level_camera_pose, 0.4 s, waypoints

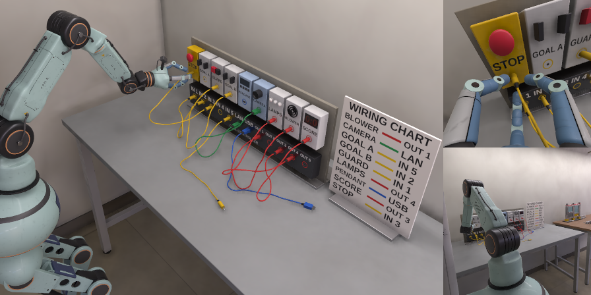R -151 859 1681, 85 16 50, 27 69 -68, 30, tips 0 -23 147, 20 12 146, -20 12 146. Base. Camera 1044, 0 59 81, 100 1 0
R462715670585516550527569432030t500500500i500500500m500500500 B500500500

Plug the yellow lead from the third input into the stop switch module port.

R456707663585516550527569433029t500502499i498498499m502498499
